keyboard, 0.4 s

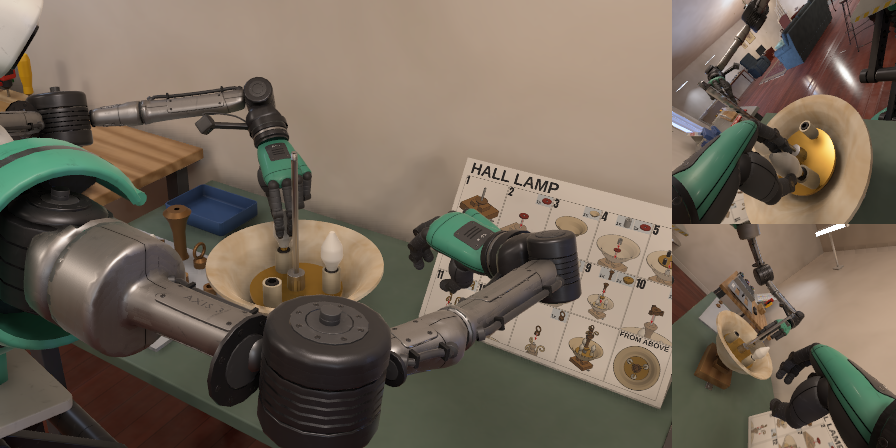R 137 512 826, -10 81 57, -62 -50 60, 28, tips 15 25 124, 24 68 125, 6 69 125, -10 40 66, -21 39 60. L -83 579 1071, 11 98 -17, -32 20 93, 27, tips 14 -27 123, 24 -68 126, 6 -70 126, -10 -43 56, -22 -42 51. Base. Camera 1504, 1 47 88, 100 -1 0

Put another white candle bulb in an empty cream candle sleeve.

L> s2 i15 e41 l11 x15 thumb 1 1 0 index 0 1 -1 middle 0 1 0
